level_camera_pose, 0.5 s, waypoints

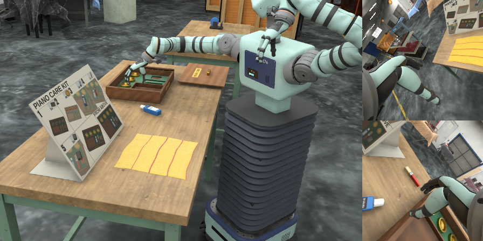R -189 609 1598, -3 100 -4, -98 -3 -17, 56, tips 12 5 105, 18 73 105, 3 74 105. L 294 323 1129, -1 100 0, 66 1 75, 81, tips 13 10 103, 18 -89 104, 3 -90 105. Base. Camera 725, 2 45 89, 100 -4 0
R453652650497600496402497483056t500500500i500500500m500500500 L573581532499600500566501575081t500500500i500500500m500500500 B500500500

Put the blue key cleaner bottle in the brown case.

R464651637500600499428499431056i501500500
